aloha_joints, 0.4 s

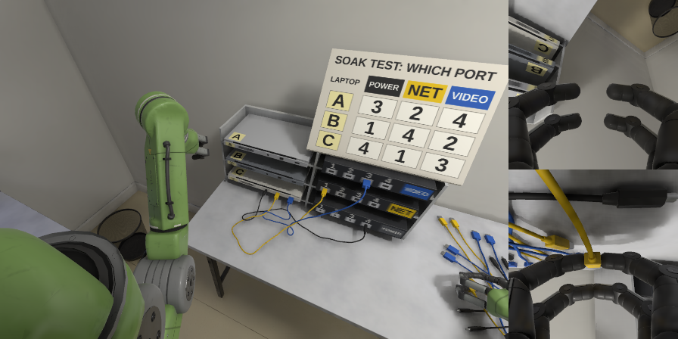R joints 40 8 26 74 75 -98 -120, 606 -405 843, 72 32 -62, -41 91 0, 10, tips 18 -13 130, 18 14 130, -18 5 130, -18 -6 129. L joints 27 -17 96 65 46 -135 -34, 503 436 1100, 50 35 -79, -57 82 0, 25, tips 19 20 130, 18 -21 130, -18 -20 130, -18 20 131. Torso joints 643. Base. Head 25 41. Camera 109 35 1498, 68 32 -66, 42 -91 0
[0.472, -0.295, 1.675, 1.138, 0.795, -2.362, -0.601, 0.20, 0.019, 0.020, 0.130, 0.018, -0.021, 0.130, -0.018, -0.020, 0.130, -0.018, 0.020, 0.131, 0.696, 0.137, 0.449, 1.288, 1.313, -1.707, -2.100, 0.08, 0.018, -0.013, 0.130, 0.018, 0.014, 0.130, -0.018, 0.005, 0.130, -0.018, -0.006, 0.129, 0.643, 0.000, 0.000, 0.000, 0.433, 0.722]

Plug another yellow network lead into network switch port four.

[0.474, -0.295, 1.675, 1.138, 0.796, -2.362, -0.601, 0.20, 0.019, 0.020, 0.131, 0.018, -0.020, 0.130, -0.018, -0.020, 0.131, -0.018, 0.020, 0.131, 0.669, 0.102, 0.479, 1.332, 1.297, -1.713, -2.046, 0.00, 0.018, -0.008, 0.127, 0.018, 0.005, 0.125, -0.018, -0.003, 0.125, -0.018, 0.003, 0.125, 0.643, 0.000, 0.000, 0.000, 0.433, 0.722]
